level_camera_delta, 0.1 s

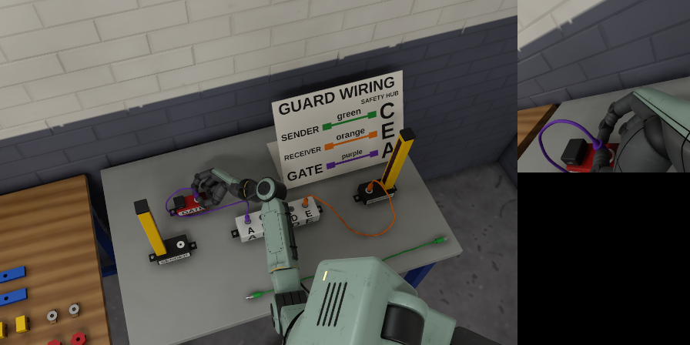R -202 1324 735, -79 53 -30, -30 10 95, 1, tips 25 41 128, 30 67 132, 8 55 75, -14 51 68. Base. Camera 1376, -1 85 53, 100 1 0

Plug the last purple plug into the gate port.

R502499502500500500501t499499500i495502500m500500501r500500500 B500500500
